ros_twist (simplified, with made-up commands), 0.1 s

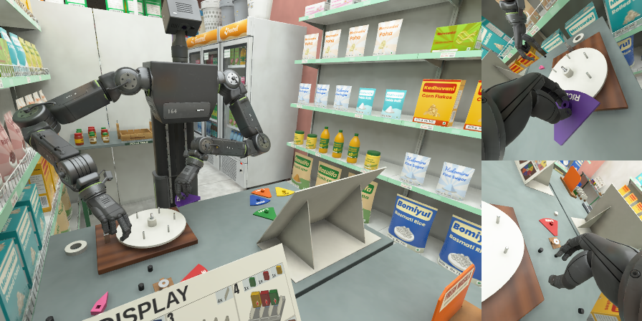R 441 -321 122, 0 0 -100, 82 57 0, 38, tips 13 14 104, 20 64 105, 6 65 105, -8 34 55, -18 33 50. L 282 -82 110, 0 1 -100, -47 88 1, 10, tips 12 -27 104, 20 -50 105, 5 -48 105, -8 -36 48, -18 -35 44. Base. Camera 1103 -332 540, -81 49 -32, 51 86 3

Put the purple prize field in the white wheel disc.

right_twist: {linear: {x: 0.000, y: 0.000, z: 0.000}, angular: {x: 0.00, y: 0.00, z: 0.00}}
right_gripper: {position: 0.038}
right_thumb: {thumb_x: 0.000, thumb_y: 0.000, thumb_z: 0.000}
right_index: {index_x: 0.000, index_y: 0.000, index_z: 0.000}
right_middle: {middle_x: 0.000, middle_y: 0.000, middle_z: 0.000}
right_ring: {ring_x: 0.000, ring_y: 0.000, ring_z: 0.000}
right_little: {little_x: 0.000, little_y: 0.000, little_z: 0.000}
left_twist: {linear: {x: -0.055, y: -0.238, z: 0.003}, angular: {x: -0.01, y: -0.02, z: -0.94}}
left_gripper: {position: 0.000}
left_thumb: {thumb_x: 0.000, thumb_y: 0.000, thumb_z: 0.000}
left_index: {index_x: 0.000, index_y: 0.000, index_z: 0.000}
left_middle: {middle_x: 0.000, middle_y: 0.000, middle_z: 0.000}
left_ring: {ring_x: 0.000, ring_y: 0.000, ring_z: 0.000}
left_little: {little_x: 0.000, little_y: 0.000, little_z: 0.000}
cmd_vel: {linear: {x: 0.000, y: 0.000}, angular: {z: 0.00}}
